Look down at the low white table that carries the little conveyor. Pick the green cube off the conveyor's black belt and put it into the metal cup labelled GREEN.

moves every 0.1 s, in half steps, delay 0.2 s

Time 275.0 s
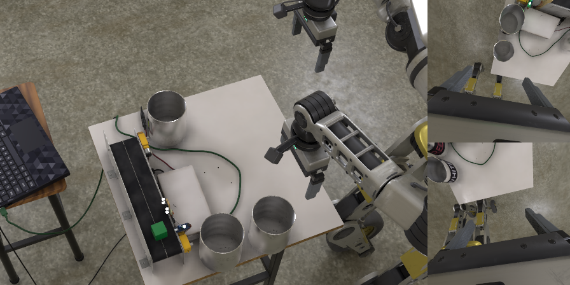C557 R566787499500600500462500592110e594751562 L555791419500600500462500592110e600733362

hold
R498500500
R492502496496502500500
R481504489490504501500
R465508482486506501500e482526497
R451510475482508501500e470544496
R440516468476510501500e465548490
R428520462474512502500e467554486
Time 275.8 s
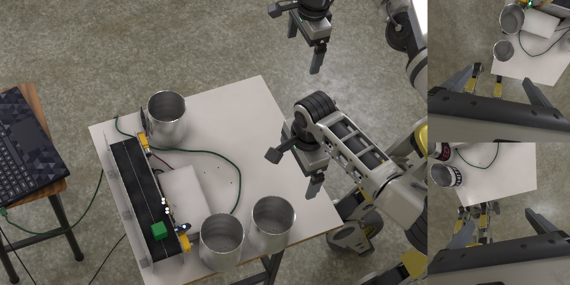C557 R562788496499600494464505593110e592753562 L555791419500600500462500592110e600733362

R417528455474512502500e457558479 Le500500500
R409536448474512500500e452558471
R401544440476514501500e446558463
R400556430478514501500e443562450
R401564420484512503500e439558440
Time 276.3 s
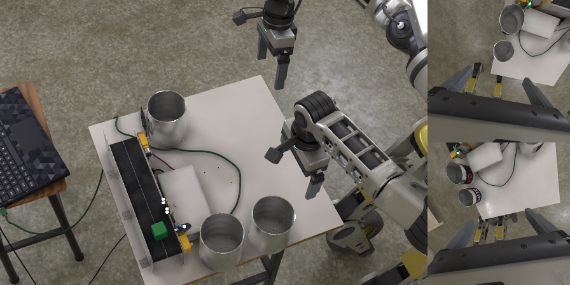C557 R541794486497596471474527593110e581768557 L555791419500600500462500592110e600733362

R407572412488508503500e440546432
R412578405494506506500e439542420
R420580399501504510500e441536412
R430578394507500514500e445526407
R438572394509496517500e452516405
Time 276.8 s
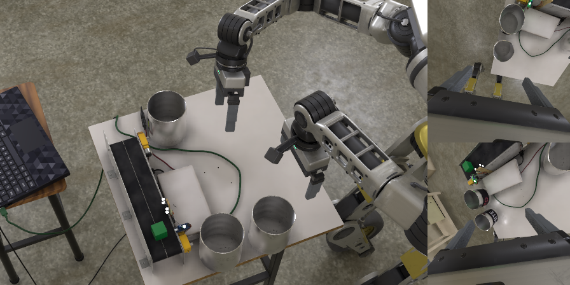C557 R516812464494591459482540590110e564783539 L555791419500600500462500592110e600733362

R446564399513494521500e458506403
R453554407517492525500e466500406
R459542413516490527500e473494412
R463530422516488527500e479490417
R466520432516488527500e484486425
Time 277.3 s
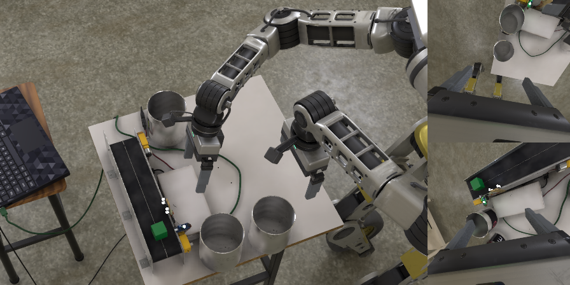C557 R500831437481593468473527593110e552786513 L555791419500600500462500592110e600733362

R471510442515490525500e490486435
R475504454513492523500e493488445
R480500465509492519500e496490460
R485498475507494514500e500494474
R493498486504496508500e499494486
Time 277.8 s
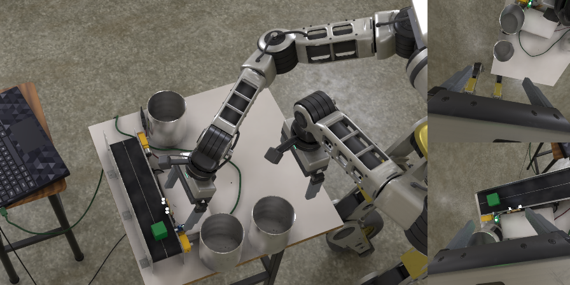C557 R492836419463590478460506592110e548783494 L555791419500600500462500592110e600733362

hold
hold
hold
R496506500500500500496
R494512498
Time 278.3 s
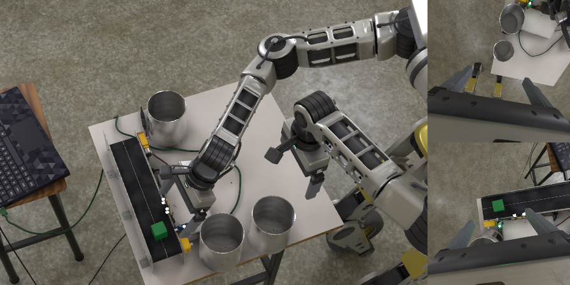C557 R490836416458588480457500590110e548782490 L555791419500600500462500592110e600733362

R492518496500500500496
R490520493
R486526493500500500496
R485530491
R484532493500500500496
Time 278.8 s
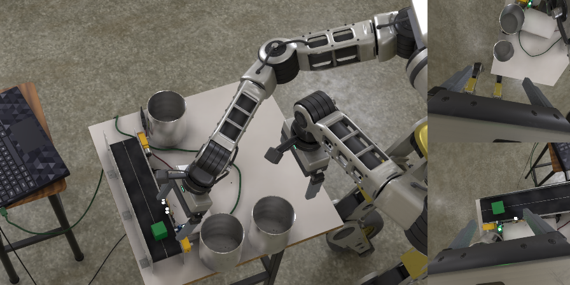C557 R488840415458588480457500590098e548783488 L555791419500600500462500592110e600733362

R485530491
R484530493500500500496
R484528493
R486524493500500502496
R488520493
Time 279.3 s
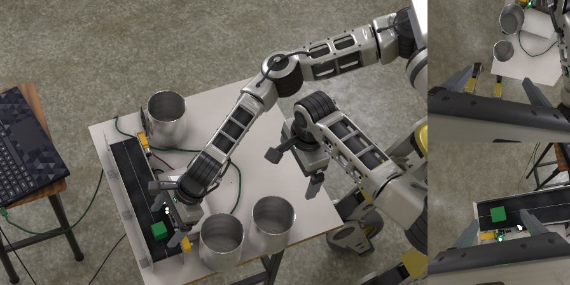C557 R483848413458589480457500590090e550786480 L555791419500600500462500592110e600733362

R490518495500500500496
R494512496
R498506500500500500496
hold
R498500500500500500496
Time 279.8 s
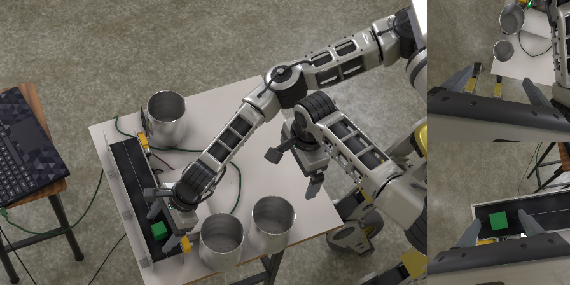C557 R481853411458588480457500590078e552788474 L555791419500600500462500592110e600733362

hold
R500498500500500500496
hold
R500500500500500500496
hold
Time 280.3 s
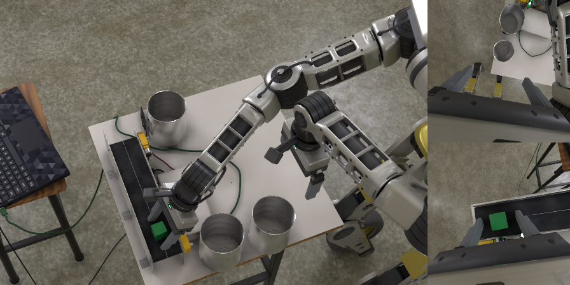C557 R481853412458588480457500590070e552788474 L555791419500600500462500592110e600733362

R500500500500500500496
hold
R500500500500500500496
hold
R500500500500500500496
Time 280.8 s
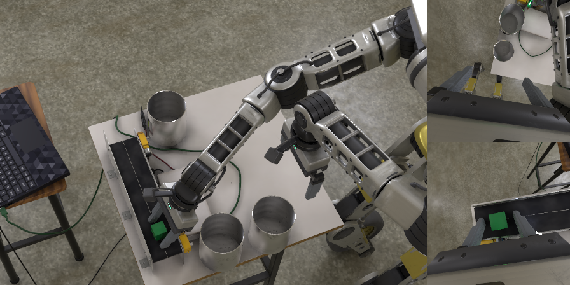C557 R481853412458588480457500590058e552788474 L555791419500600500462500592110e600733362

hold
R500500500500500500496
hold
R500500500500500500496
hold
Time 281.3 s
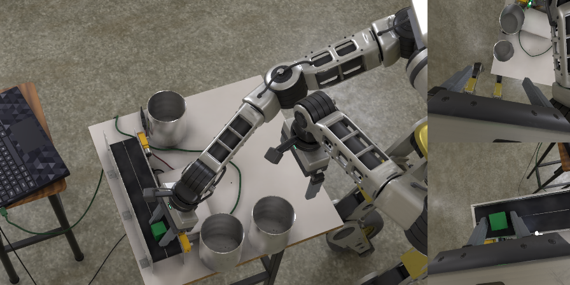C557 R481853411458588480457500590050e552788474 L555791419500600500462500592110e600733362

R500500500500500500496
hold
R500500500500500500496
hold
R500500500500500500496
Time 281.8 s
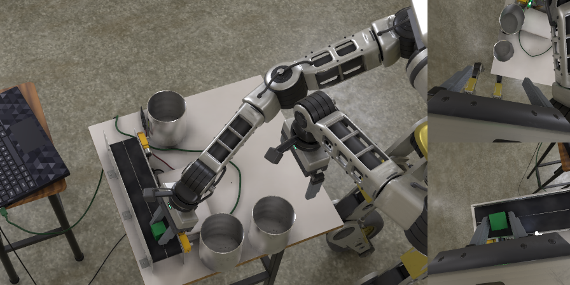C557 R481853411458588480457500590038e552788474 L555791419500600500462500592110e600733362

hold
R500500500500500500496
hold
R500500500500500500496
hold
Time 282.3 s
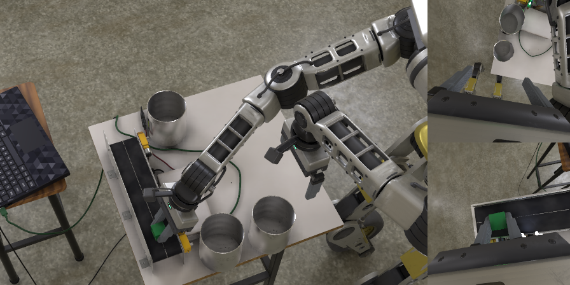C557 R481853411458588480457500590030e552788474 L555791419500600500462500592110e600733362

R500500500500500500496
R500500500500500500505
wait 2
R500486502
R502470504
R504458508
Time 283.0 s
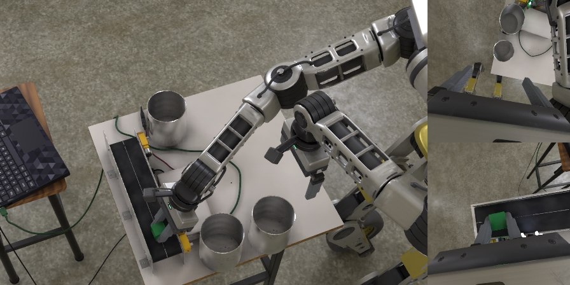C557 R481853411458588480457500590029e552788474 L555791419500600500462500592110e600733362

R505456512
R503454518500502500500
R500456526500504498500
R500456534500506496500
R500458540502508494500
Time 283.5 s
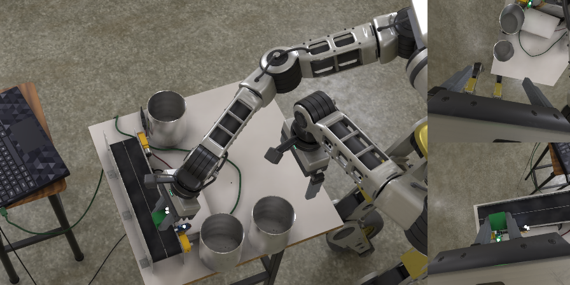C557 R482841415457588480458500591029e549784481 L555791419500600500462500592110e600733362

R503462548502510492500
R503464556500510492500
R502472562500510492500
R502478566502510492500
R500482568502512492500
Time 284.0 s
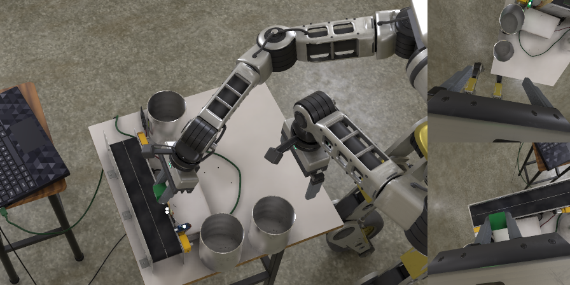C557 R482831428461591484465501594029e547779493 L555791419500600500462500592110e600733362

R500484572502512492500
R501490576502512492500
R501494578500512492500
R501498576500512492500
R502502574502512492500
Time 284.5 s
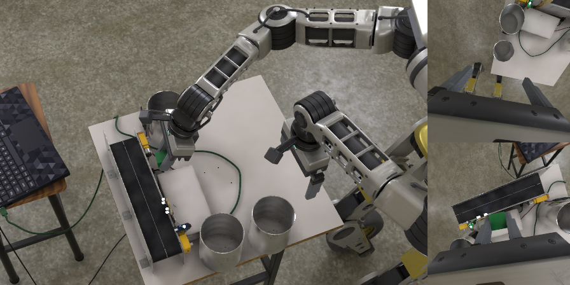C557 R482826447466594490476502597029e547776506 L555791419500600500462500592110e600733362

R502506572502512492500
R500508572502512492500
R500510574502510492500
R500512574502510492500
R500514572500512494500
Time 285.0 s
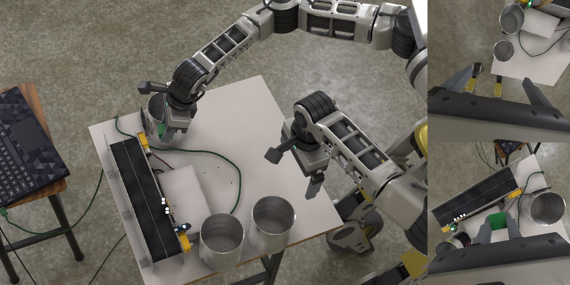C557 R483828467472596495487502599029e550775518 L555791419500600500462500592110e600733362

R500518568500512494500
R502520562502510494500
R503518558502510494500
R503520556502508494500
R501522552500508494500
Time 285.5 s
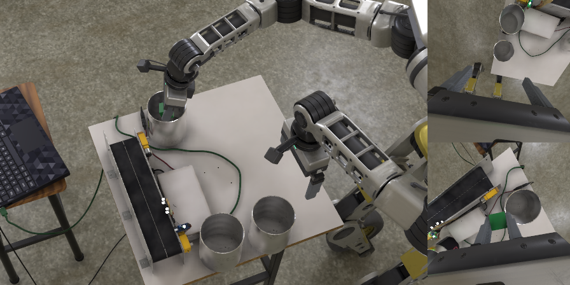C557 R483832485477597498497501600029e554775527 L555791419500600500462500592110e600733362

R501524546500508494500
R500524540502508496500
R500524534
R500522528500502498500
R501512516
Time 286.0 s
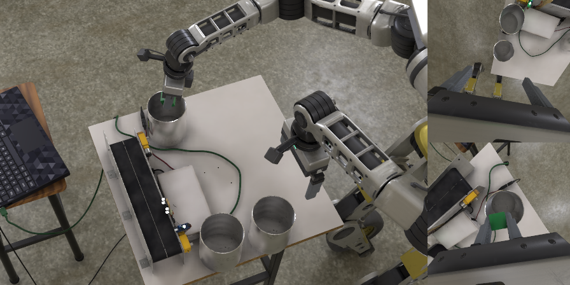C557 R483838498482598501504500600029e557776531 L555791419500600500462500592110e600733362

R500504504
R500500500
hold
R500502500
R500510500
R498520502
R496528502
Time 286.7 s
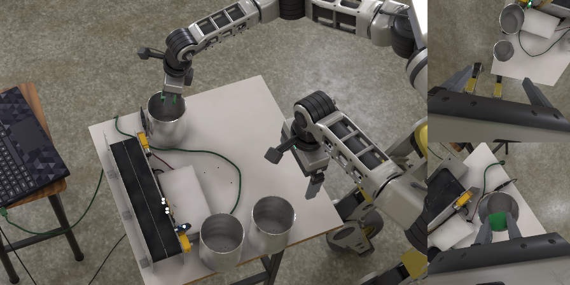C557 R483841501483599501505500600029e557777532 L555791419500600500462500592110e600733362

R496536498
R496542498
R494544500
R494544500
R496544502
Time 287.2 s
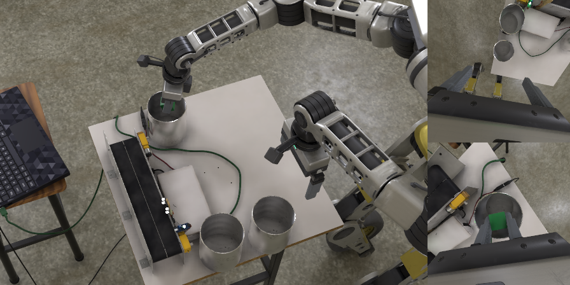C557 R482849501483599501505500600029e557780529 L555791419500600500462500592110e600733362

R494540502
R494538502
R496532498
R498526498
R500518500
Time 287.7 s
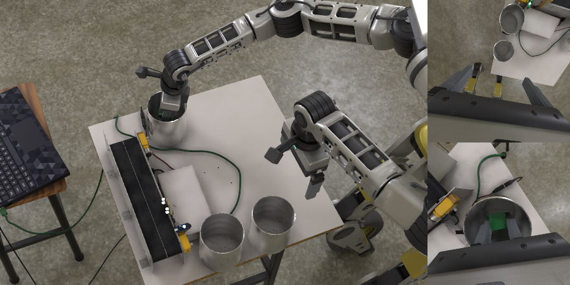C557 R481860501483599501505500600029e556785524 L555791419500600500462500592110e600733362

R498512500
hold
hold
hold
R500500500500500500516
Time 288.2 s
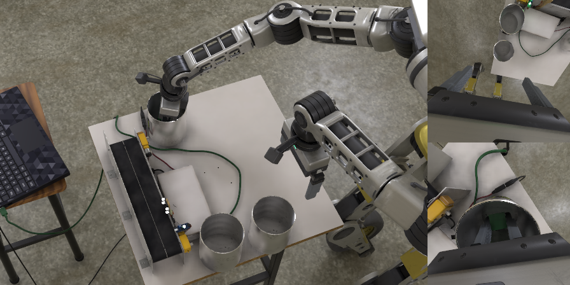C557 R480865501483599501505500600029e555788521 L555791419500600500462500592110e600733362

R500500500
hold
hold
hold
hold
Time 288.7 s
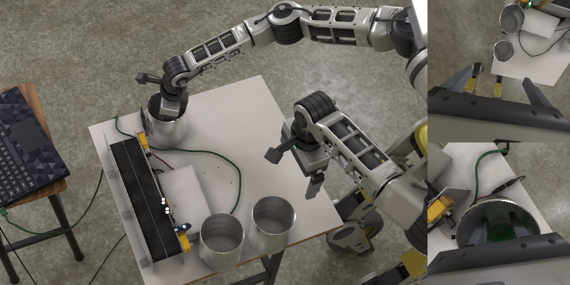C557 R480865501483599501505500600045e555788521 L555791419500600500462500592110e600733362

hold
R502488500
R506474500
R508460500
R508452500
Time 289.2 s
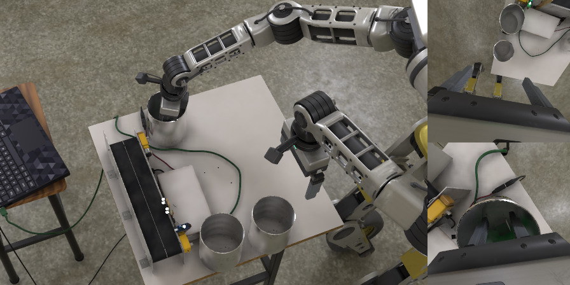C557 R481864501483599501505500600045e555787522 L555791419500600500462500592110e600733362

R506446498
R508440498
R510438499
R512436499500500500510
R512434501
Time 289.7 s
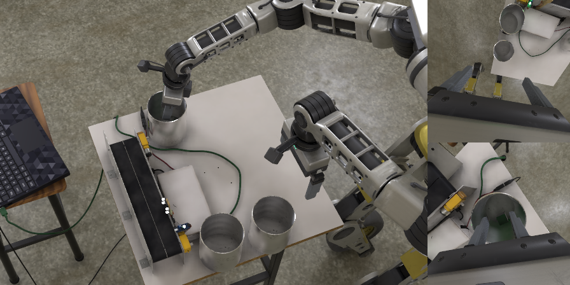C557 R483851501483598501504500600045e557781529 L555791419500600500462500592110e600733362

R512434503500500500522
R510434507
R508436508500500498522
R506440508
R503448510500500500511
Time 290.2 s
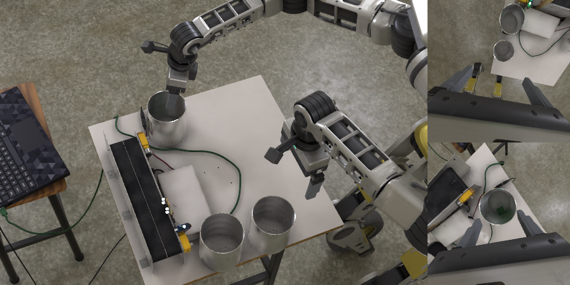C557 R486833502482598501505500600077e559774535 L555791419500600500462500592110e600733362

R503456510
R504462506
R504472506
R502480504
hold
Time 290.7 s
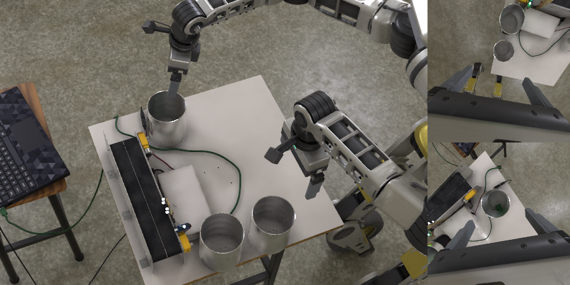C557 R487819504482598501504500600110e560770538 L555791419500600500462500592110e600733362

hold
R500500500
hold
hold
hold
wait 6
